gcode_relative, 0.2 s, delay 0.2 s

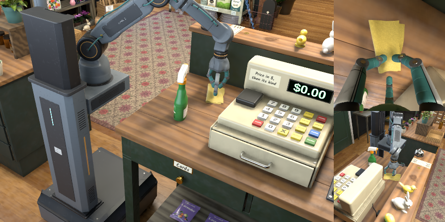R 304 -523 50, 0 0 -100, -15 -99 0, 47, tips 0 -15 147, 14 7 146, -56 32 146. Camera -1005 -1077 826, 71 44 -55, 55 -84 3

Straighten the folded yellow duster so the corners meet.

G91 G1 X-5.7 Y7.8 Z0.5 A0.0 B0.0 C8.1 S36.0
M100 (middle) 5.6 -3.5 0.0
